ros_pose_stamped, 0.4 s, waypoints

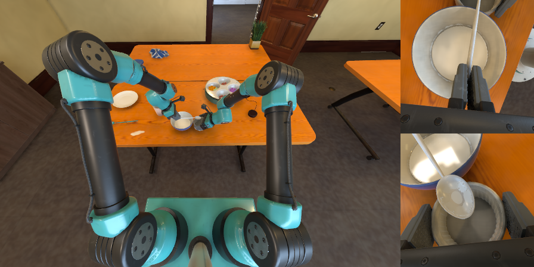R 624 5 40, 25 78 -58, 95 -31 0, 89. L 607 145 110, 5 -43 -90, -99 -14 1, 6. Camera 42 0 750, 57 0 -82, 0 -100 0
right_pose: {position: {x: 0.6240, y: 0.0052, z: 0.0396}, orientation: {x: -0.718, y: -0.522, z: -0.372, w: 0.270}}
right_gripper: {position: 0.0892}
left_pose: {position: {x: 0.6072, y: 0.1452, z: 0.1097}, orientation: {x: 0.737, y: -0.637, z: 0.165, w: 0.151}}
left_gripper: {position: 0.0058}

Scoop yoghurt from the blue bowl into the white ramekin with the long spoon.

right_pose: {position: {x: 0.6240, y: 0.0050, z: 0.0400}, orientation: {x: -0.718, y: -0.522, z: -0.372, w: 0.270}}
right_gripper: {position: 0.0795}
left_pose: {position: {x: 0.6087, y: 0.1611, z: 0.1189}, orientation: {x: 0.741, y: -0.641, z: 0.149, w: 0.136}}
left_gripper: {position: 0.0000}
